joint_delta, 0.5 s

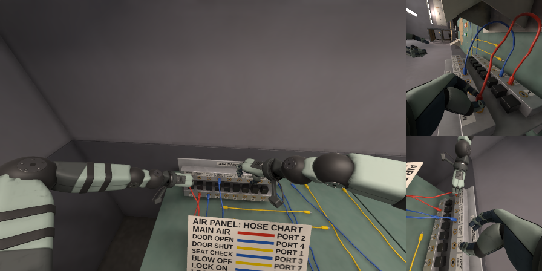R joints 143 45 45 124 28 0 -68, 482 -117 1172, 25 -1 -97, 57 81 14, 36, tips 12 15 104, 20 63 105, 6 64 105, -8 34 55. L joints 116 44 36 111 -2 4 -131, 539 124 1034, 62 -3 -78, -1 100 -5, 3, tips 12 -28 105, 13 -49 105, 6 -38 53, -8 -37 47. Torso joints 847. Base. Camera 141 10 1598, 81 9 -58, 11 -99 0

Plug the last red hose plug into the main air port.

R499500500499500500500499t500500500i500500500m500500500r500500499 L498498501495499497501497t503472487i505527486m500501501r500501500 B500500500
